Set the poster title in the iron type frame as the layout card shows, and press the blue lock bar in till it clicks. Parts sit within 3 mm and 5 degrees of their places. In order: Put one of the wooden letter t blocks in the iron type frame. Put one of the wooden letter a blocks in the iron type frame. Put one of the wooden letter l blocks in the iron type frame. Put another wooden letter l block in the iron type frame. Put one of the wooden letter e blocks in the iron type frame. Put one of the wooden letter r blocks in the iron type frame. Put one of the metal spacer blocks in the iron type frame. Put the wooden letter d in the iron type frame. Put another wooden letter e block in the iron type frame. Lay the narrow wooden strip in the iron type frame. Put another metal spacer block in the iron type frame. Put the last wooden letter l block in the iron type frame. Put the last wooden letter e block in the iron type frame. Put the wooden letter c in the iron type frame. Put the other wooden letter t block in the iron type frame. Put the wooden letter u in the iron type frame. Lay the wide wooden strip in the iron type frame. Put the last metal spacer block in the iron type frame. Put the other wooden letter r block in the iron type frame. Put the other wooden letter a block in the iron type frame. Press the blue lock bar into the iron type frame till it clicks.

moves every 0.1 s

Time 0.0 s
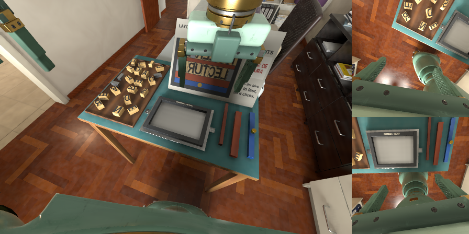C555 R517552309501600501599499488110e586500285 L422543312501600502599499489110e376492253

hold
R500497499 L500497499e502494497
R500492499e499492497 L500492498e507482493
R500486498e499486495 L500486498e511471489
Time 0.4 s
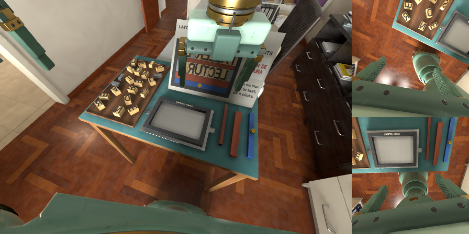C555 R517551309501600501599499488110e587500285 L422542312502600502599499489110e378491252

R500480498501500500500e498480493 L500480498501500500500e512465489
R500475498e497476491 L500475498e511464490
R500473499e497474491 L500472499e507469494
R500474499e497475492 L500474499e503475498
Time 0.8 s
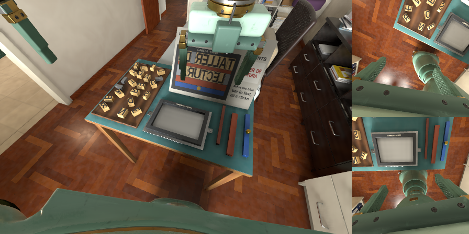C555 R518550313501600502599499488110e586499286 L422540316502600502599499489110e383485253

R500477500e497477493 L500477500e503474497
R500478500e497477493 L500478500e505472496
R500478500e497477493 L500478499e505473497
R500478499e498477494 L500478500e504475498
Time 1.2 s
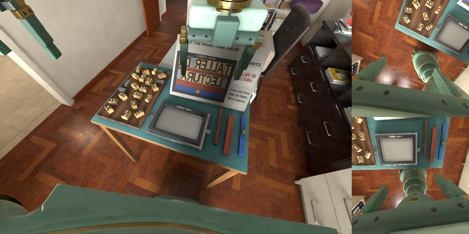C555 R518550317501600502599499488110e585499287 L423541320501600502599499489110e385484256

R500478500e498478494 L500478500e502477499
R500479500e498478495 L500478500e502476498
R500478500e498477494 L500477500e502476498
R500479499e498478495 L500479500e504475499
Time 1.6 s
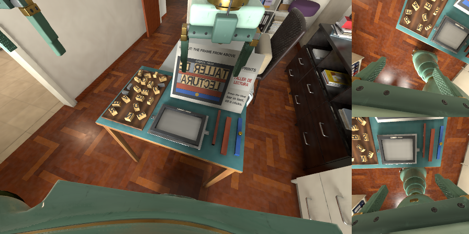C555 R519550320501600502599499488110e585499288 L423541323502600502599499489110e387483259

R500478500e498478495 L500478500e502477499
R500478500e498478495 L500479500e502477500
R500478500e498478496 L500478500e502477500
R500482500e498480497 L500482500e502477501
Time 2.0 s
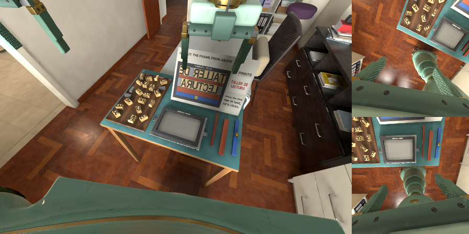C555 R519551323501600502599499488110e584499289 L424541327502600502599499489110e388482261

R501487501e499483498 L501486500500500500500e500481502
R501493501499500500500e499490499 Le500490502
L500498500
R500500500
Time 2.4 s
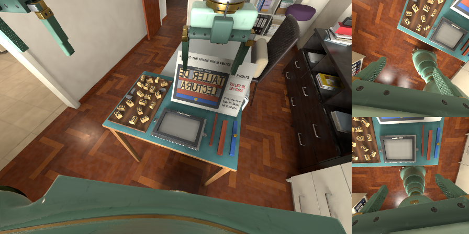C555 R520553325501600501599499488110e584499290 L424544328501600502599499489110e388482263

hold
hold
hold
B502503496
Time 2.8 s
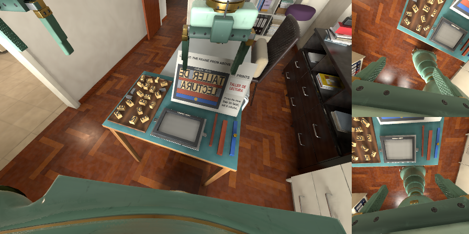C555 R519553325501600501599499488110e584499290 L424543328501600502599499489110e388482263

B506507490
B510513483
B514517476
B518522470
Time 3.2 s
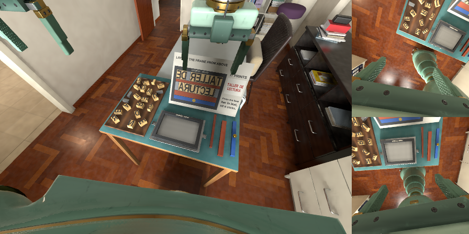C555 R520553325501600501599499488110e584499290 L424543328502600502599499489110e389482261

B522526464
B525529459
B527531456
B529533453
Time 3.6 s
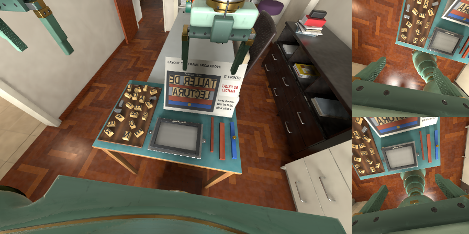C555 R520553325501600501599499488110e584499290 L424543328501600502599499489110e389482260

B530535451
B531536450
B531536450
B530535451
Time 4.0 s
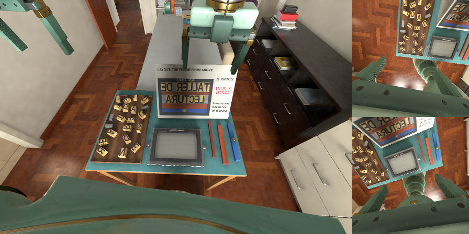C555 R520553325501600501599499488110e584499289 L424543328502600502599499489110e390482259

B529533453
B527531456
B524528461
B521525466
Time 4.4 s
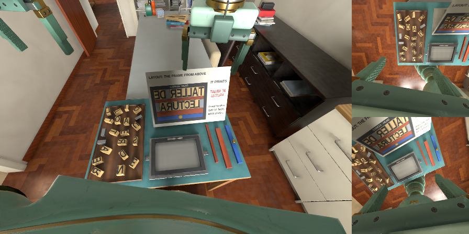C555 R520553325501600501599499488110e584499289 L424543328502600502599499489110e389482260

B517521471
L501499499 B514516477
B509511485
B505506492
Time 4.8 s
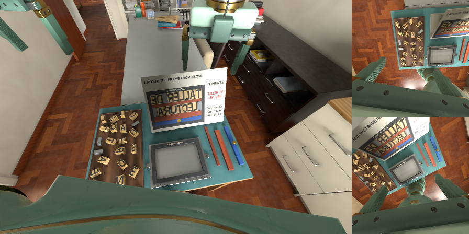C555 R520553325501600501599499488110e584499289 L424543328502600502599499489110e389482262

hold
hold
hold
hold
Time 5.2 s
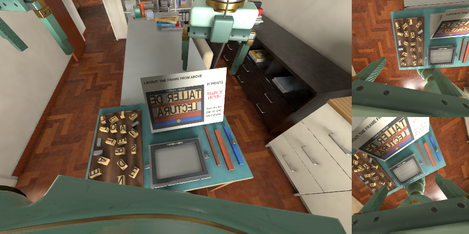C555 R519553325501600501599499488110e583499290 L424543328501600502599499489110e388482263

hold
L499500500
L496503499
L490508499500499500500
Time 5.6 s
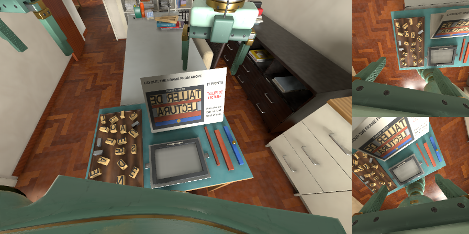C555 R519553325501600501599499488110e583499290 L423544328501600502599499489110e388482263

L483515500e485515500
L476522500500498500500e478523500
L471530499499498500500e474530500
L470538498499498500500e472536499
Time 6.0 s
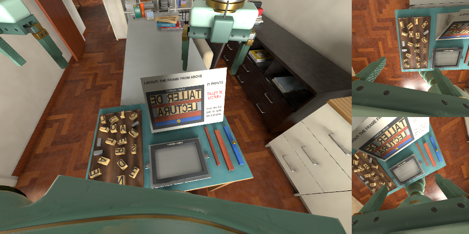C555 R520553325501600501599499488110e584499290 L413555328502600501600498491110e380491263

L470546496499498500500e471544498
L473553495e471551496
L478559493500499499500e474558496
L485563491500500499500e478562495
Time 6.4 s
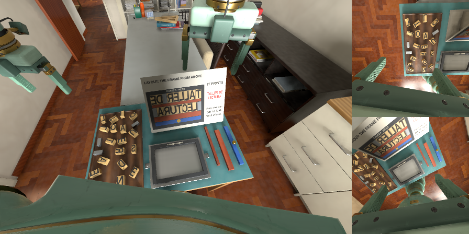C555 R520553325501600501599499488110e584499290 L402578326503600500600497494110e368511261

L494567490500501499500e483568496
L502567490500502498500e489570495
L507565492501503498500e496571494
L508561495502503499500e503568495
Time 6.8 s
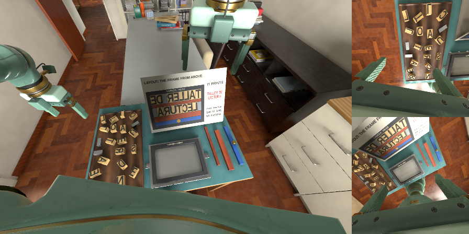C555 R520553325501600501599499488110e584499290 L403606322506600501599494490110e363541259

L509558498502504501500e509564497
L511555499501505502500e514560499
L514548501500505502500e518554501
L517542501500505502500e520547502
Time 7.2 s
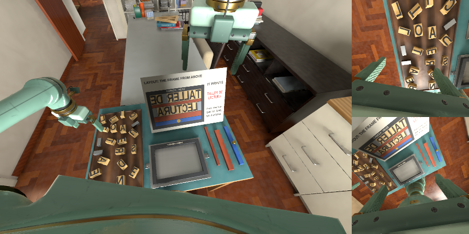C555 R520553325501600501599499488110e584499290 L408627322504600500599496484110e368566259

L519535501501505502500e519538502
L519527500501505502500e517530502
L515519500501504502500e514522502
L510512500500503501500e510515501
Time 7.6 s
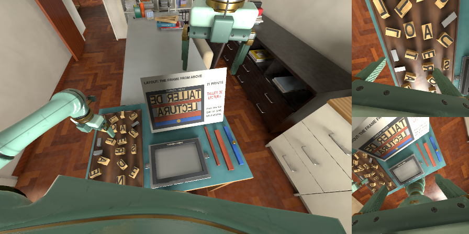C555 R519553325501600501599499488110e584499290 L415638322502600501597498477110e375579260

L505506500
hold
L500500500501500500500
hold
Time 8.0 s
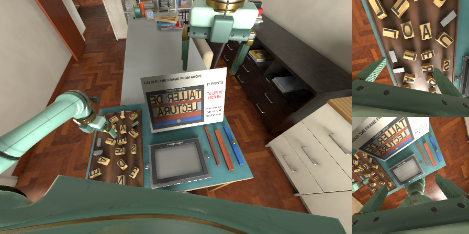C555 R519553325501600501599499488110e584499290 L416639322502600501597498476110e377581260

hold
R504504499500500500460 L500500503500497500460
R510510498500500500460 L499503509500493501460
R526524496500500500460 L496507522500482501460
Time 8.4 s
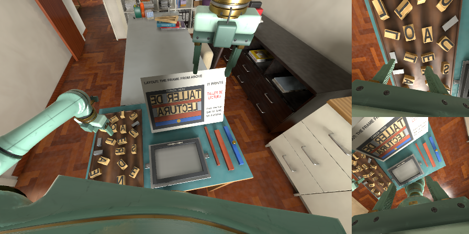C555 R522556324501600501599499488058e586500290 L415640325501600501599499483070e378582261

R542539493501500500480 L494512535500470500482
R556554491 L493516547500460500500
R563562489 L493518554501455500500
R566565488 L492518553501456500500
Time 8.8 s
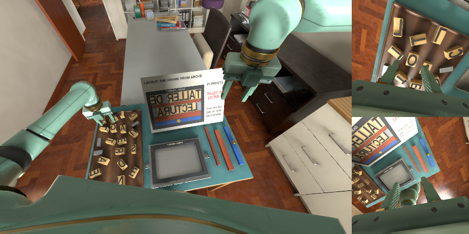C555 R546579321501600502599499488050e605511284 L411647346501600501592499540052e388588273

R566565488 L492516546501461500500
R565564489 L494511532501473501500
R565564489 L497506519501484501500
R559564490
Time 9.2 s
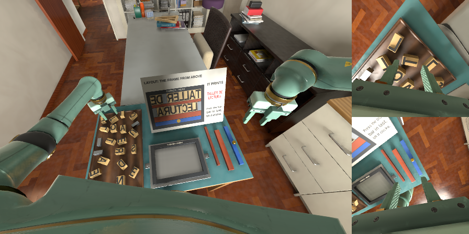C555 R573606316501600501599500488050e622526270 L409652358500600501573499569052e399589285

R550564491 L499500502
R533561494
R517554498 L500500500501499500500
R506538501 L500500500
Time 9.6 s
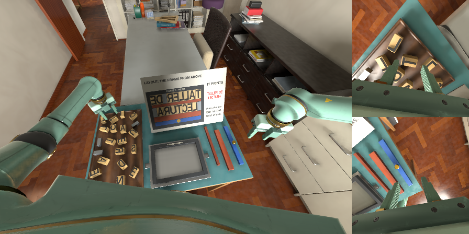C555 R585631314501600501599499488050e627538265 L409652358500600502572499569052e399589285

R501523501 L500500500500500500500
R499510501
R499503501500500500500
hold
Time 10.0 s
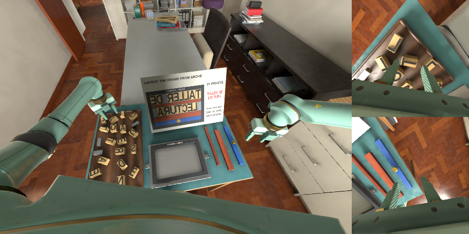C555 R585635315501600501599499488050e626542267 L409652359500600502572499569052e399589285

hold
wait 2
L499501498
L499504497500499500500
L499511497
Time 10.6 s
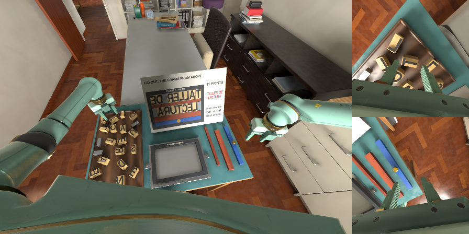C555 R585635315501600501599499488050e626542267 L409653358500600502572499569052e399589285

L500517498
L500516499
L500512500
L500506500
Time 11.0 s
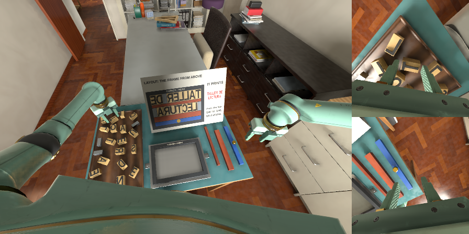C555 R585635315501600501599499488050e626542267 L408659358500600502572499570052e401591285

L500502499500500500460
L499499499501500500460
L499499500501500500460
L500499500500500500490
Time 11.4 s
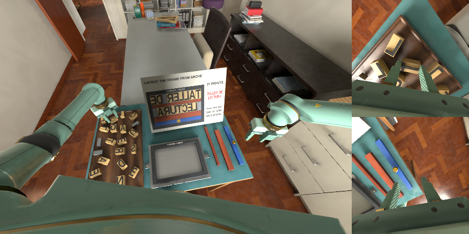C555 R585635315501600501599499488050e626542267 L408659358500600502572498570041e401591284

L501499500500500500490
L501496500500500500490
L500490499
L500482499
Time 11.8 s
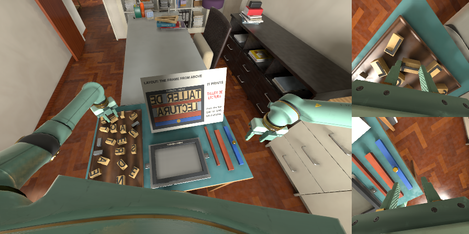C555 R585635315501600501599499488050e626542267 L409658358500600502572499570041e400591284

L503477496500502500500
L515478486500508500500e492503489
L532484473499516500500
L551492458499525500500
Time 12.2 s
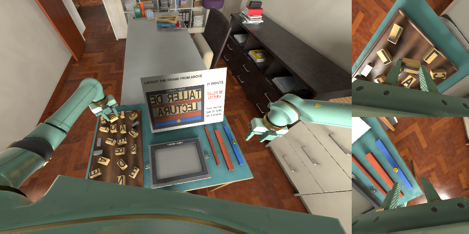C555 R585635315501600501599499488050e626542267 L415649352500600503579499561041e397591279

L566498446499533500500
L575501438499537500500
L578501435498539499500
L578500437498539499500e521519490
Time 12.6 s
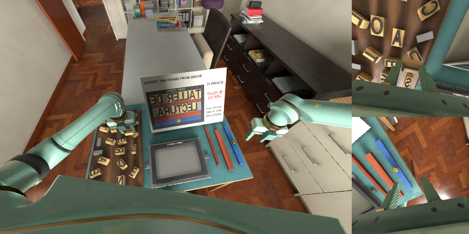C555 R585635315501600501599499488050e626542267 L445649328500600503599499515041e397597271

L577500441498540500500e531521495
L575500456499540500500e541520505
L573500473499540499500
L570499491499539499500
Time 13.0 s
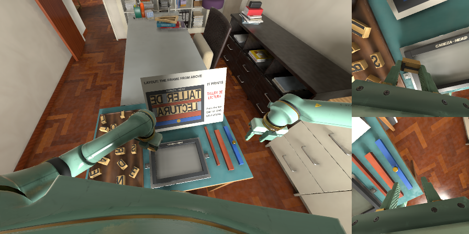C555 R585635315501600501599499488050e626542267 L476649308501600501591499459041e413605272

L567499503500539500500
L566500509500539500500
L565500510500538499500
L562499510500537499500
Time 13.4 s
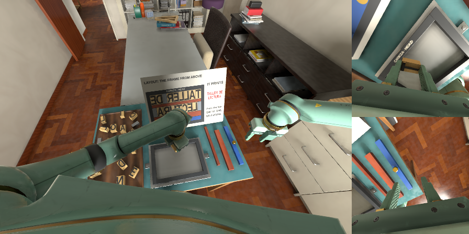C555 R585635315501600501599499488050e625542267 L503649310500600499556499417041e436604283

L557500509501534499500
L543504507501525498500
L527507504500516498500
L513507502500508499500
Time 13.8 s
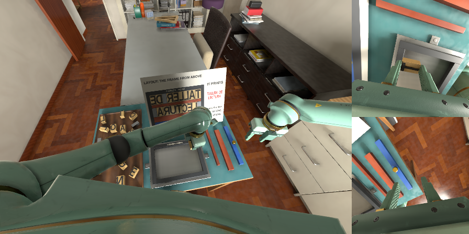C555 R585635315501600501599499488050e625542267 L521651312501600499521498402041e452600288

L504505501
L500503501
L500501500
hold
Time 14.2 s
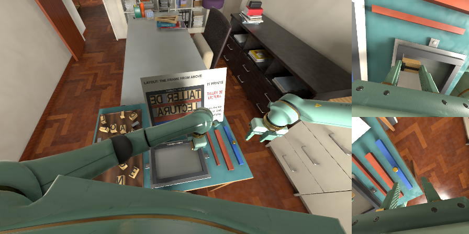C555 R585635315501600501599499488050e626542267 L522652312501600499519499402041e454599288

hold
L500502500
L500505499
L500510499
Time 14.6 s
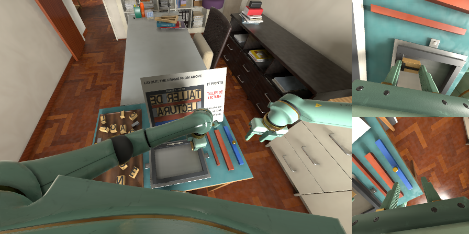C555 R585635315501600501599499488050e626542267 L522654312501600499519499402041e454599288

L500513500
L501512501
L502508502
L501504503
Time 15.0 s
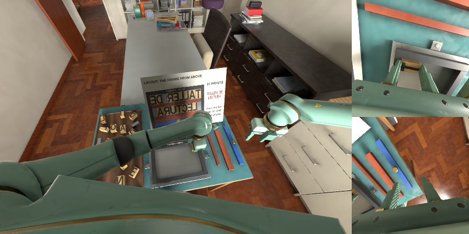C555 R585635315501600501599499488050e626542267 L523658313501600498519498402041e455600287

L501502503
hold
hold
L499499503
hold
L499499503501500500514
L499499503501500500508
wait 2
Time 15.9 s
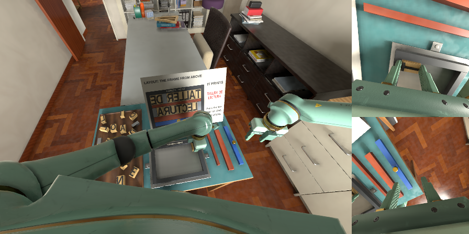C555 R585635315501600501599499488050e626542267 L523659313501600498519498402041e456599287

hold
hold
hold
L499496500
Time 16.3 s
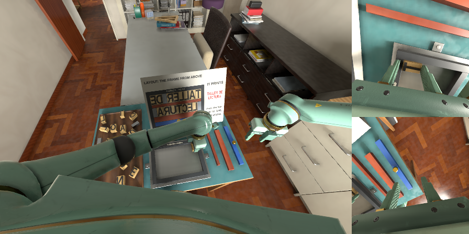C555 R585635315501600501599499488050e626542267 L523658313501600498519498402049e456599287

L499491500
L494484499
L486482497
L470486494
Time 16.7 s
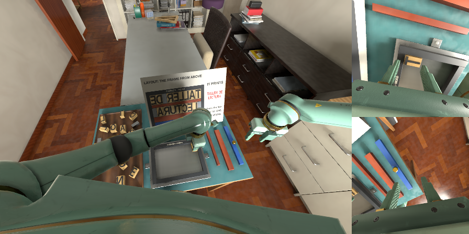C555 R585635315501600501599499488050e625542267 L520653313501600499519499402049e452600288

L454492492500499500500e456511492
L441498490
L434500489499499500504
L431501488499499501500
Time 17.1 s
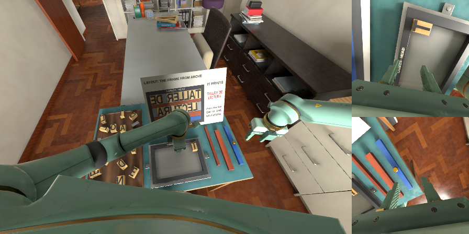C555 R585635315501600501599499488050e626542267 L498651310502600499520499402053e430603284

L431501489499498501500
L429501499e438488481
L427500513e442482483
L423500532500499501500
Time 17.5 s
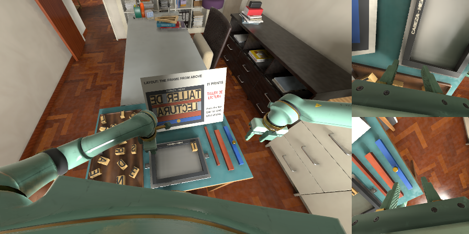C555 R585635315501600501599499488050e626542267 L473651308502600499522499402053e404599276

L421500548500498501500
L422500556
L427499556500499500500
L443500544
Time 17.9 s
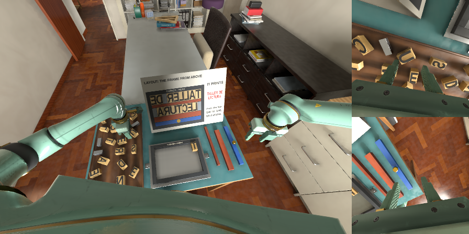C555 R585635315501600501599499488050e626542267 L437651331502600499523498403053e391588277

L461501530501499500500
L480502515
L493502505
hold
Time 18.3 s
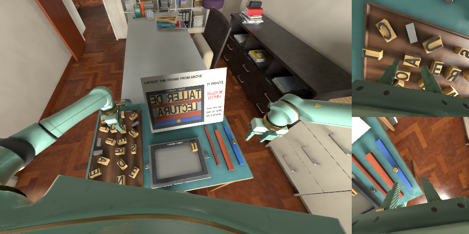C555 R585635315501600501599499488050e626542267 L426652339502600499524499403053e389586278

hold
hold
hold
L501501498
L501504497
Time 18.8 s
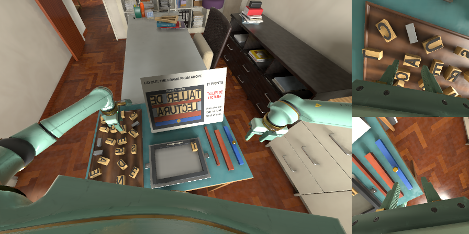C555 R585635315501600501599499488050e626542267 L427652339502600499524499403053e390586278

L501510497e505507497
L501516497
L500516498
L500512500
